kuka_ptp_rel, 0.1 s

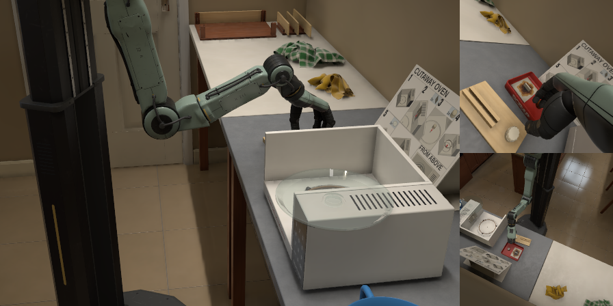R joints -27 5 111 12 -80 -18, 509 281 48, 2 1 -100, 69 72 2, 46, tips 20 24 149, 28 88 150, 5 89 150, -16 89 146. Torso joints 753. Base. Camera 756 -1355 821, -25 85 -45, 96 29 0

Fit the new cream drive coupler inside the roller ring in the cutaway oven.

PTP_REL {A1 -0.39, A2 -2.76, A3 2.34, A4 -1.22, A5 0.79, A6 2.09}
GRIP(45.8)
